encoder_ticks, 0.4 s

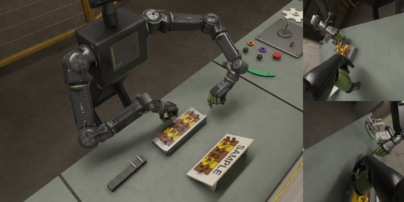R joints 37 25 -61 119 46 -71 -23, 355 34 35, 26 0 -97, -1 100 0, 0, tips 18 37 106, 18 57 108, 7 44 64, -10 42 57, -21 42 52. L joints 71 59 -86 83 122 -68 -108, 468 270 50, 23 -11 -97, 43 90 0, 32, tips 15 -14 124, 15 -79 125, 7 -43 74, -10 -40 66, -21 -40 59. Torso joints 462. Base. Camera 872 -555 1066, -49 45 -75, 70 72 -3
2467,2328,1355,3399,2574,1240,1791,0,18,37,106,18,57,108,7,44,64,-10,42,57,-21,42,52,2855,2719,1073,2995,3439,1272,815,32,15,-14,124,15,-79,125,7,-43,74,-10,-40,66,-21,-40,59,462,0,0,2048

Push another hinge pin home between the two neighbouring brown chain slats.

2475,2326,1359,3384,2586,1244,1780,0,18,40,104,19,54,106,7,44,64,-10,42,57,-21,42,52,2855,2720,1073,2995,3439,1272,815,32,15,-14,124,15,-80,125,7,-43,74,-10,-40,65,-21,-39,59,462,0,0,2048
